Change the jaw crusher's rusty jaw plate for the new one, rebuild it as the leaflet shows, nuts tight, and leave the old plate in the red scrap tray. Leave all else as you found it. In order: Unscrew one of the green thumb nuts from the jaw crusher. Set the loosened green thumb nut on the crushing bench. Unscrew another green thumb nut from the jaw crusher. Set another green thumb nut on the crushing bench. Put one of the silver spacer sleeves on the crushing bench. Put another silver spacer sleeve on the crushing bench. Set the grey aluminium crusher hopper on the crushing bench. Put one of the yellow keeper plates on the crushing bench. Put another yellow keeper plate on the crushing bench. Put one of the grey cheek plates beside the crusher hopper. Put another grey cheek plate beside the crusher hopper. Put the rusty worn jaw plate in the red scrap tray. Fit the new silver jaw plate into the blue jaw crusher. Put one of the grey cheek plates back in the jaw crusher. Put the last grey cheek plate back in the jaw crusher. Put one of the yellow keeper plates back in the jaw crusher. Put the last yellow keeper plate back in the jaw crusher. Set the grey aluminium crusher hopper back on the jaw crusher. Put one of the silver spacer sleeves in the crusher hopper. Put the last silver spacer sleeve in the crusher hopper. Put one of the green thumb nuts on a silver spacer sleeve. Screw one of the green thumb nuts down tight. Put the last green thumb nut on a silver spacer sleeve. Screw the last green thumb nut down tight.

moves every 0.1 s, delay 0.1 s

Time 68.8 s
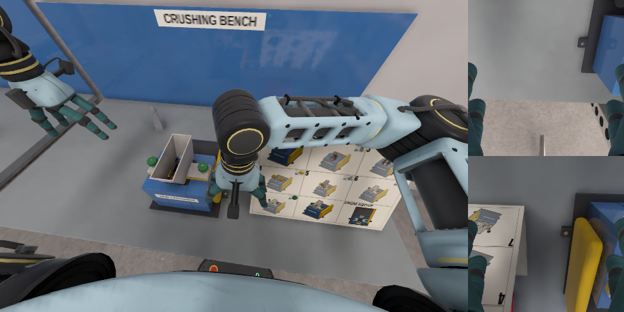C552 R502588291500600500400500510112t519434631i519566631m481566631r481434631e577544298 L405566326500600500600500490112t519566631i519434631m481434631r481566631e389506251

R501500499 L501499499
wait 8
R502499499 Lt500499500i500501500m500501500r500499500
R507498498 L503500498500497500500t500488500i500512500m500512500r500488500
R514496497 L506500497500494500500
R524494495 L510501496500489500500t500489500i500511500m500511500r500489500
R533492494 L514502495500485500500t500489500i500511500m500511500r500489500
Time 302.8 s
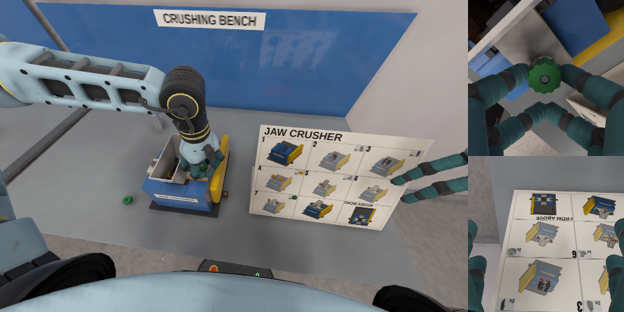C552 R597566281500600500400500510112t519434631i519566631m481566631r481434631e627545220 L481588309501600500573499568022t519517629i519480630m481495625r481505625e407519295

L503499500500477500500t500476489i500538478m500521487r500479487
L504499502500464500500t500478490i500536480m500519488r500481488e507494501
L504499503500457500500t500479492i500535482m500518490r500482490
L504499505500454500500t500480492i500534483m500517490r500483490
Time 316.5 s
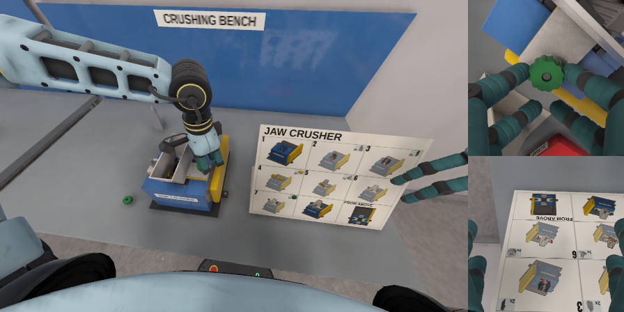C552 R597566282500600500400500510112t519434631i519566631m481566631r481434631e627545221 L482588315500600500449500586025t518521631i519480632m481489629r481512629e413510292

Li500517494m500507497r500493497
L500499500501503500500t500493498i500513496m500504498r500496498e498503502
L501499498501515500500t500498500i500504499m500499501r500501501
L501500496501530500500t500501500i500499500m500495502r500505502
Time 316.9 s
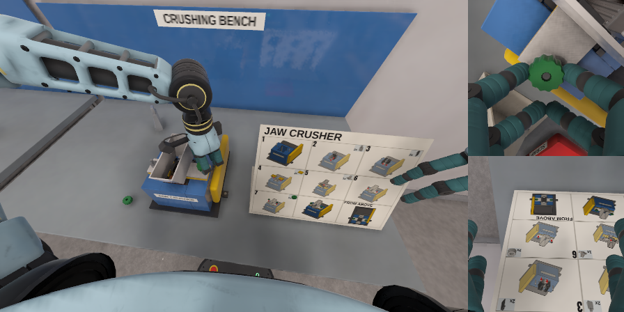C552 R597566282500600500400500510112t519434631i519566631m481566631r481434631e627545220 L482588314500600500453499588025t519520631i519479632m481493628r481507627e412511293

L501500494500541500500t500504500i500497500m500493502r500507502
L501500493500546500500t500505500i500495500m500492501r500508501e495510505
L500499492500547500500t500509500i500492499m500485502r500514502
L499499492500547499500t500505500i500494499m500486501r500513501
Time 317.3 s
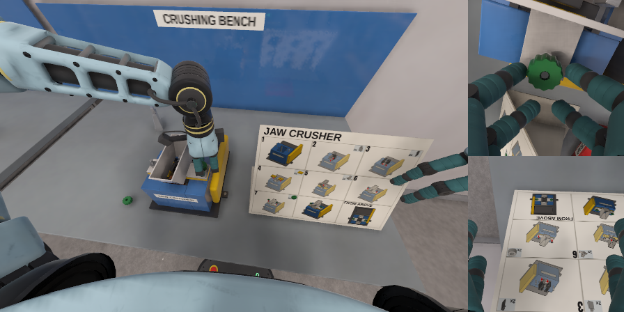C552 R597566282500600500400500510112t519434631i519566631m481566631r481434631e626545220 L483588312500600501500499600036t519526631i519474632m481484630r481516630e411514294

L498499492500546499500t500502500i500497499m500489501r500511501e493510502
L497499492500546500500
L496499492500547500500i500501500m500497501
L496499492500544500500r500502501e493509502
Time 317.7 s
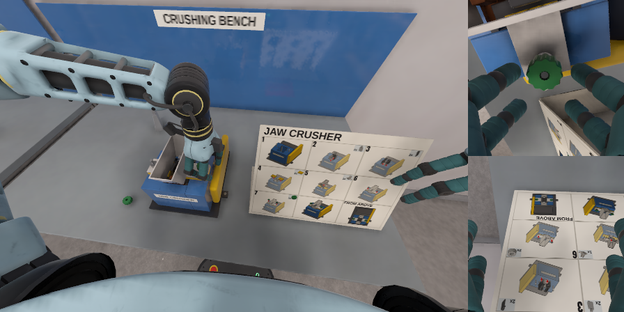C552 R597566282500600500400500510112t519434631i519566631m481566631r481434631e626545220 L482588310500600500552499586041t519528631i519471631m481473631r481527630e409516294

L496500494500532500500
Lm500499500
hold
L499499499
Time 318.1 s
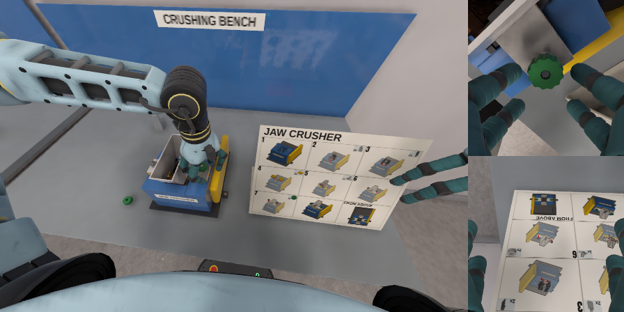C552 R597566282500600500400500510112t519434631i519566631m481566631r481434631e626545220 L481588309500600500573499568041t519528631i519472631m481472631r481528631e408518295

hold
hold
Lt500489500i500510500m500511500r500495500
hold
Lt500494500i500505500m500505500r500494500
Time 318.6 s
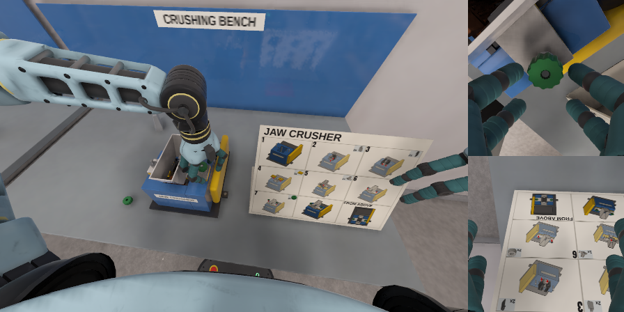C552 R597566282500600500400500510112t519434631i519566631m481566631r481434631e626545220 L481588309500600500573500568027t519521631i519478631m481478631r481525631e408518295

Lt500499500i500504500m500504500r500494500
Li500501500r500494500
Lt500493498i500509498m500509498r500493498
Lt500484494i500522491m500521491r500481492
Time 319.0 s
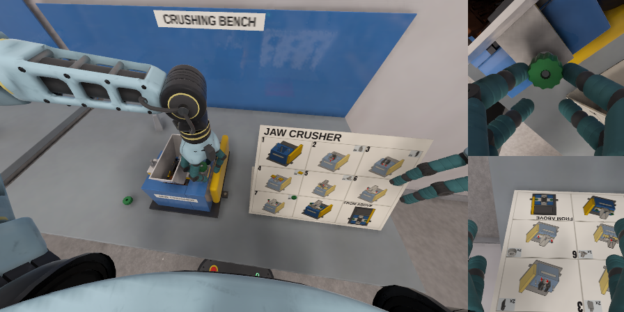C552 R597566282500600500400500510112t519434631i519566631m481566631r481434631e626545220 L481588309500600500573500568025t519520631i519479632m481483631r481518631e408518295

Lt500478490i500532484m500529485r500473486
L500500500500492500500t500483493i500526488m500518491r500483492
L501500502500478500500t500487495i500520492m500504498r500496498
L502500504500464500500t500490497i500516494m500499500r500501500e505494499
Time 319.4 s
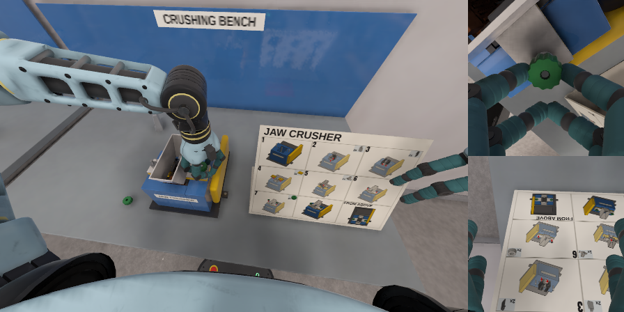C552 R597566282500600500400500510112t519434631i519566631m481566631r481434631e626545220 L482588309500600500567500574022t519518631i519480631m481496626r481507626e408518295

L502500505500457500500t500492497i500513495m500497501r500503501
L501500506500454500500t500493498i500511496m500496501r500504501
L500500506501453500500m500497501r500503501e505492499
L500500506501453500500t500491497i500514495m500501500r500499500
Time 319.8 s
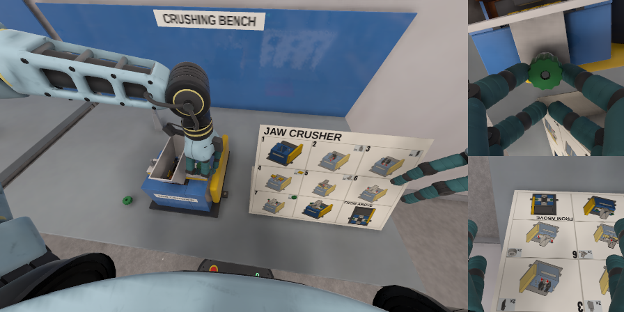C552 R597566282500600500400500510112t519434631i519566631m481566631r481434631e626545220 L483588311500600500522500598023t519519631i519480631m481492627r481511627e410515294

L499500506501453500500t500489496i500517493m500505498r500495498
L498500506500453500500t500488496i500519493m500506498r500493498e505493497
L497500506500453500500i500518493r500495498
L497500505500461500500i500517494m500503499r500497499
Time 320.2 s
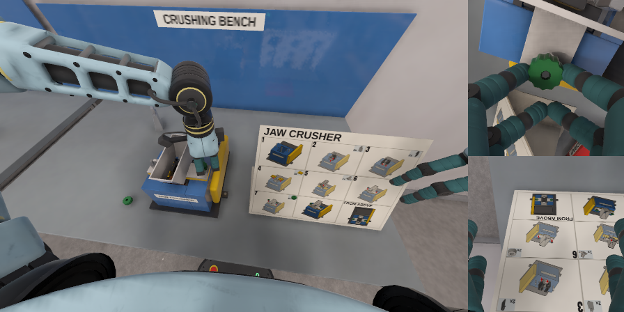C552 R597566282500600500400500510112t519434631i519566631m481566631r481434631e626545220 L483588314500600500468499595022t518519631i519480631m481495626r481508627e412512293

L498500503500476500500t500489497i500516495m500501500r500499500
Lt500490497i500514495m500500499r500501500
Lt500491497m500499500
Lt500492498i500512497m500498501r500502501
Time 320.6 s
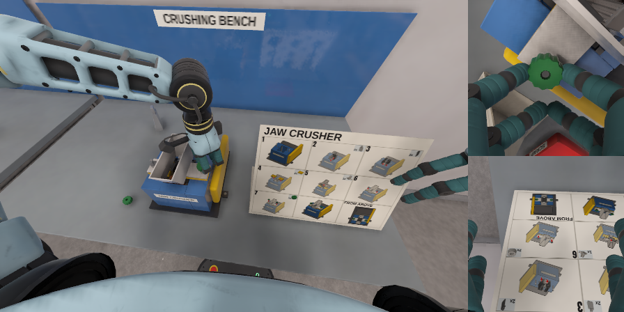C552 R597566282500600500400500510112t519434631i519566631m481566631r481434631e626545220 L482588315499600500449499586023t518519631i519480631m481494626r481509627e413510292

Li500512496
L500500499500502499500t500494498i500510497m500499500r500501500
L501500497500515499500t500498499i500504499m500501499r500499499
L502500495500529500500t500501500i500499500m500500499r500500499e497507504
L502500493501540500500t500503500i500497500m500497500r500503500
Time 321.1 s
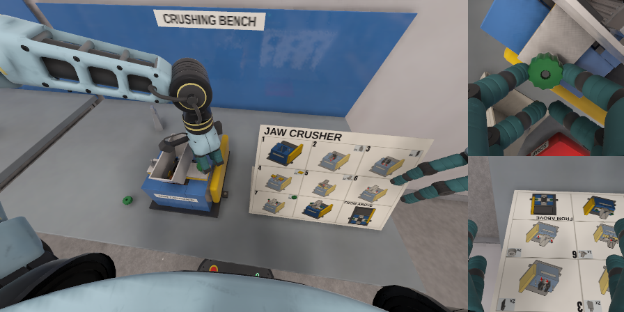C552 R597566282500600500400500510112t519434631i519566631m481566631r481434631e626545220 L483588314500600500457500590024t519520631i519480631m481493627r481510627e412511293

L500500493500545500500t500505500i500495500m500495501r500505501
L498500492500547500500t500509500i500490500m500484503r500513503e493510504
L497499491500547500500t500507500i500493500m500484503r500514503
L496499491500547499500t500503500i500497500m500485503r500512503
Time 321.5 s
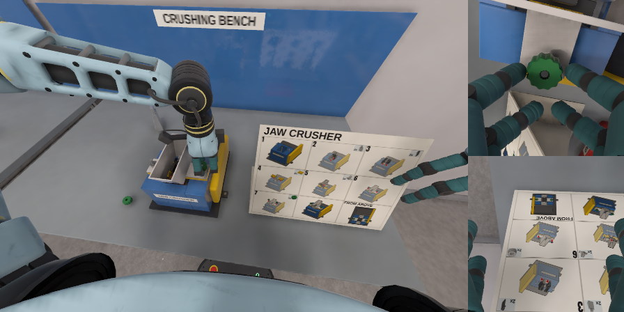C552 R597566282500600500400500510112t519434631i519566631m481566631r481434631e626545220 L483588312500600500507500600038t519527631i519473631m481485628r481517629e410514294

L496499492500547500500m500491502r500508502e492510501
L496500492500547500500i500501500m500495501
L496501493500544500500m500497501
L496501495500531500500
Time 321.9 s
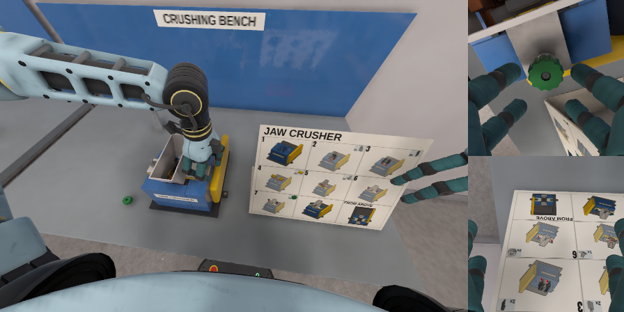C552 R597566282500600500400500510112t519434631i519566631m481566631r481434631e626545220 L482587310500600500558500582041t519528631i519471631m481474631r481527631e408517294

L497500497500517500500r500501500
hold
hold
hold
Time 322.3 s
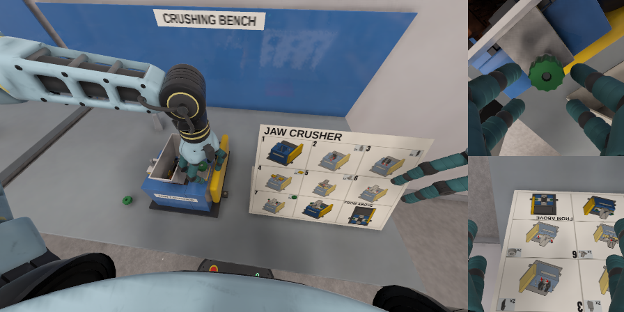C552 R597566282500600500400500510112t519434631i519566631m481566631r481434631e626545220 L481588309500600500573500568041t519528631i519472631m481472631r481528631e407517294

hold
Lt500490500i500511500m500505500r500495500
hold
Lt500495500i500505500m500505500r500495500
Lt500501500i500501500m500505500r500495500
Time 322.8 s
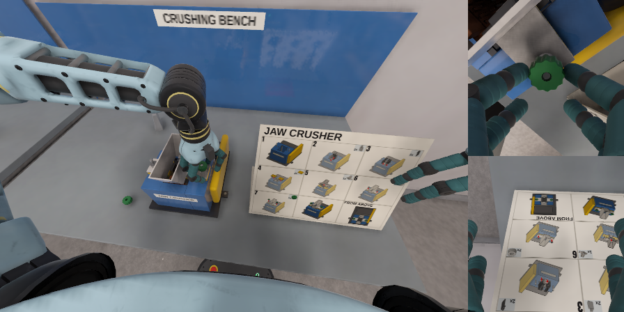C552 R597566282500600500400500510112t519434631i519566631m481566631r481434631e626545220 L481588309500600500573500568027t519522632i519479632m481476631r481524631e407517294

Lm500505500r500495500
Lt500498499i500503499m500501499r500499499
Lt500484494i500522491m500519492r500481492
Lt500472487i500539478m500535480r500465480
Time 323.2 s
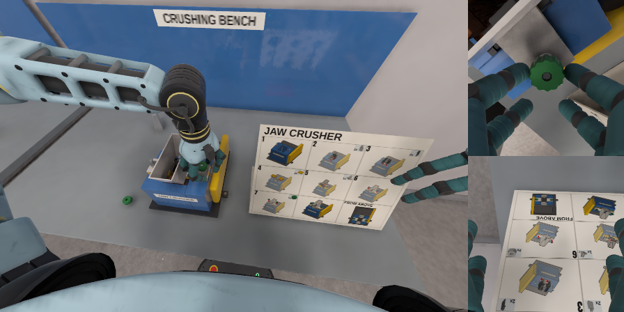C552 R597566282500600500400500510112t519434631i519566631m481566631r481434631e626545220 L481588309500600500573500568026t519521631i519480631m481483630r481517630e407517294

Lt500466481i500547466m500542470r500458470
Lt500469483i500544469m500527480r500473480
L500499499500492499500t500471486i500542473m500524484r500476484
L502498501500477499500t500473487i500540475m500522486r500478486e503498501
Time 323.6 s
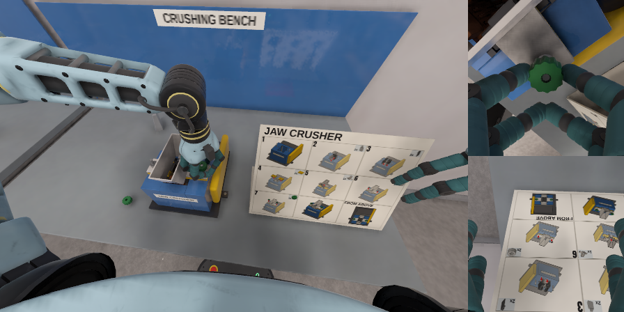C552 R597566281500600500400500510112t519434631i519566631m481566631r481434631e626545220 L481588309500600500572500569022t519519630i519481631m481495625r481505625e408517294

L503498503500464500500t500474488i500539477m500520487r500480487
L504498505501456500500t500475489i500537478m500519488r500481488
L503498505501453500500t500476490i500536480m500518489r500483489e508492500
L503498506501453500500t500477490i500535481m500517490r500484490
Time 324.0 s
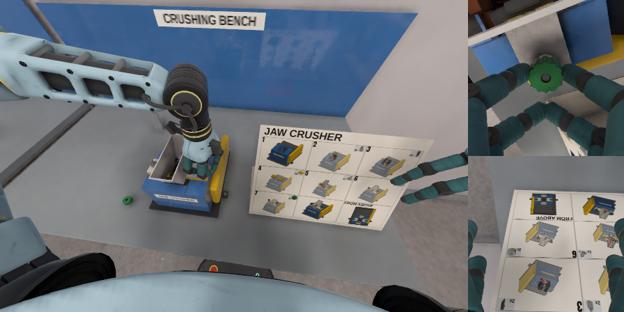C552 R597566281500600500400500510112t519434631i519566631m481566631r481434631e627545220 L482588311500600500535500594023t519519630i519481631m481495625r481505625e410515294

L502498506500453500500t500478491i500534482m500516491r500485491
L501498507500453500500i500533483m500515492r500485492e506492498
L500498507501453500500t500479492i500532484m500514492r500486493
L498499507501453500500
